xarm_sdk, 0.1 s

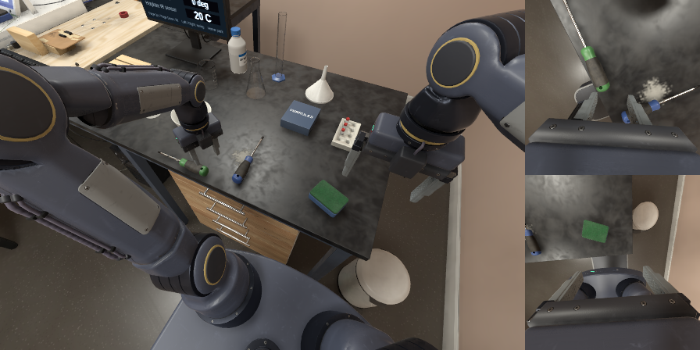R 320 -60 254, 0 0 -100, 0 -100 0, 110. L 326 362 81, 0 0 -100, 89 -46 0, 54. Camera 35 33 593, 49 25 -83, 45 -89 0
right.set_servo_cartesian([319.5, -60.4, 254.2, 179.9, 0.2, 0.0])
right.set_gripper_position(850)
left.set_servo_cartesian([325.9, 362.1, 81.4, 179.9, -0.1, 62.9])
left.set_gripper_position(419)

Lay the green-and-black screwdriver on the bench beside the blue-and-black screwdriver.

right.set_servo_cartesian([319.3, -60.6, 254.2, 180.0, 0.1, 0.0])
left.set_servo_cartesian([318.6, 381.9, 78.9, 180.0, 0.0, 72.3])
